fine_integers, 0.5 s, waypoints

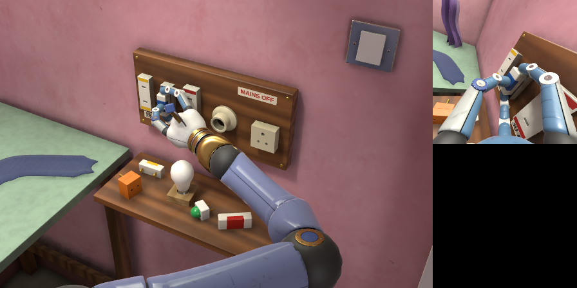R 645 220 1021, 45 89 1, 89 -46 0, 36, tips 0 2 139, 32 17 150, -35 18 150. Camera -210 -335 1672, 72 35 -60, 43 -90 0
64495,21974,102106,-15351,-9390,-15569,3627,0,233,13931,3248,1726,15006,-3477,1833,15009

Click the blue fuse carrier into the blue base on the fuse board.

64265,21981,102132,-15398,-9381,-15482,6476,0,-647,14408,4897,2866,14766,-5016,2878,14776
